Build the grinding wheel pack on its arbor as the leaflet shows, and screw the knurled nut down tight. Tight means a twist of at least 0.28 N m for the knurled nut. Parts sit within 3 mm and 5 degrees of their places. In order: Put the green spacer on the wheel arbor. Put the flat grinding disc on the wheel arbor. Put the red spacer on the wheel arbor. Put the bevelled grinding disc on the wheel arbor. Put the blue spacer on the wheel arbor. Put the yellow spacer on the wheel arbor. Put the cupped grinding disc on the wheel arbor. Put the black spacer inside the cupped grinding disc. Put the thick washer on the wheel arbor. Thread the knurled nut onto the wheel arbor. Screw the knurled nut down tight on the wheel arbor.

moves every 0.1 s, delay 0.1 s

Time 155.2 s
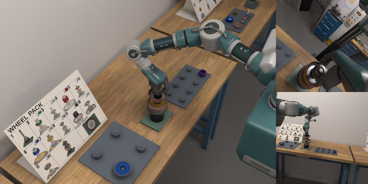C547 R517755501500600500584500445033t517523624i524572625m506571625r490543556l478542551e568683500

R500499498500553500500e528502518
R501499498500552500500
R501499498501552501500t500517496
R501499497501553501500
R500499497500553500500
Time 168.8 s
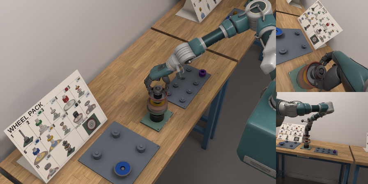C547 R517755501500600500400500508053t515512625i524581626m506581625r490540566l479539559e614672516

Ri500495500m500495500
R500499498500501500500t500504500i500494500m500495500
Rt500504500i500494500m500495500
Rt500504500i500494500m500495500
Rt500505500i500494500m500495500
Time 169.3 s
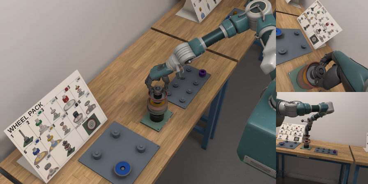C547 R517755501500600500400500509039t515519625i524572626m506573625r490540566l479539559e614672516

R501500498500501500500t500500499i500494500m501500500
R501500498500504500500t500506499i499497499m500498499
R501500498500508500500t501514497i499494498m500495498r500501498l500500498
R501500498500515499500t502519496i498492497m499491497r500500497l501500497
R501500498501525499500t502515497i499493498m499493498
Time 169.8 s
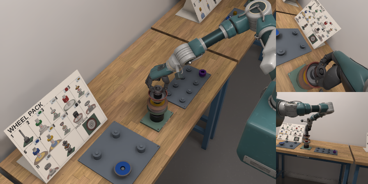C547 R517755501500600500401500515035t514521624i524569626m507571625r490540566l479539559e614672516

R500500498501538500500i499492498m500492498r500500497l501501497e489520501
R500500498501548500500t502515497i499491498m500491498r500500497
R501499498500552500500t503517496i498490498m500490497l500500498
R500500498501553500500t503519495i498489497m499489496r500500497l500500498
R500500498501554500500t503520495l500500498
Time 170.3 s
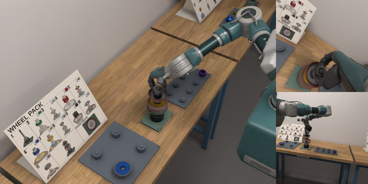C547 R517755501500600500436500577033t515522624i525569625m506571625r490540561l479540555e604680516

R501499498500554499500m500490497r500501497l500501498
R501499498500553499500l500501498
R500499497500553499500e459501482
R501499497500553499500r499501498l500501499
R501500497500553499500
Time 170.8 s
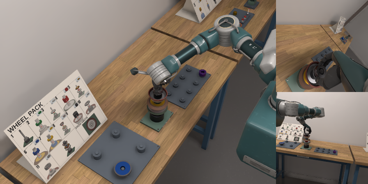C547 R517755501500600500531500595033t515522624i524569625m506571625r490541558l479541552e581684508

R500499497500553499500
R500499497500553500500r500502499
R500499497501553500500e477481485
R500499497501553500500
R499498498501553501500
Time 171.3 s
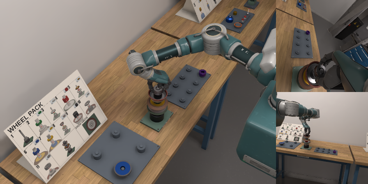C547 R517756501501600500597499525033t517522624i525569625m506570625r490543556l478542551e569685500

R500499498499553501500
R500499498500553501500t500519495i498488497m500489496e506499505
R500499498500553501500
R499499498500553500500
R500499498500553500500
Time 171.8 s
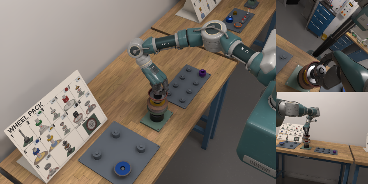C547 R517755501500600501573500431033t516522624i525569625m507571625r490543556l478542551e572685502

R500499498500553501500
R500499498500553501500
R500499498500553501500
R499499498501553500500
R499499498500553500500
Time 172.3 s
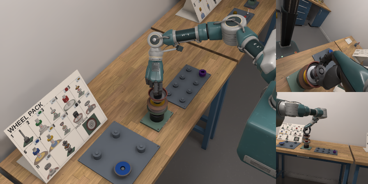C547 R517756501501600500481500402033t516522624i525569625m507570625r490543556l478542551e594686513

R500499498500551501500
R500499498500542501500
R500499498500530501500
R500499498500516501500
hold
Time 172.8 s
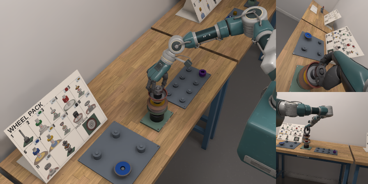C547 R517756501500600500415500447033t514521624i525568625m507570625r490543556l478542551e612679517

Rt504521495i498491498
hold
R500499499500499500500t503516497i498493498m499493498
R500499498500497500500t500505499i500497499m500497499
R500499498500493500500t499499500i501500500m500501500
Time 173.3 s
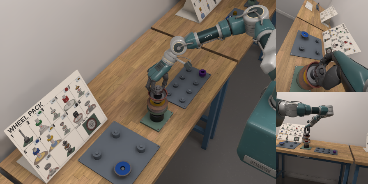C547 R517755501500600500413500451033t515521624i524568625m507570625r490543556l478542551e613679517

R500499499500484500500t499499500i500501500
R500499499501473500500t499499500i500502500m500502500
R500500498501461500500t499498500i500502500m500503500
R500500498500452499500t499495500i500507500m500506500r500499501l500499501
R500500498499448499500t500493500i499511500m500508500r500499502l500499504
